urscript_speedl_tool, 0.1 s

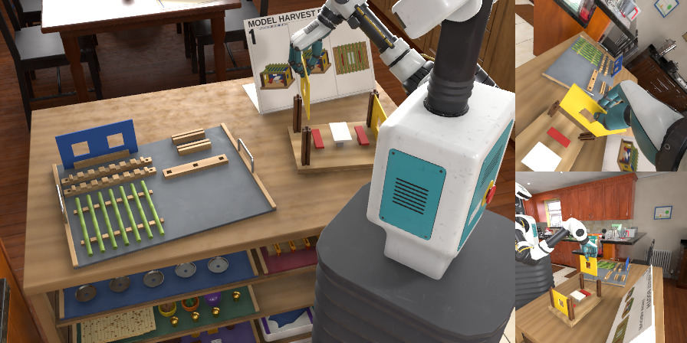R 112 805 1389, -4 100 -2, -96 -4 -28, 0, tips 16 40 124, 21 54 126, 4 52 125, -13 48 122, -27 51 109. Base. Camera 1076, -1 64 77, 100 2 0

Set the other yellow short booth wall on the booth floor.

speedl(in_tool([-0.001, 0.006, 0.026, -0.07, -0.12, -0.04]), a=5)
rq_move(255)
set_thumb([0.000, 0.000, 0.000])
set_index([0.000, 0.000, 0.000])
set_middle([0.000, 0.000, 0.000])
set_ring([0.000, 0.000, 0.000])
set_little([0.000, 0.000, 0.000])
set_base([0.000, 0.000, 0.00])
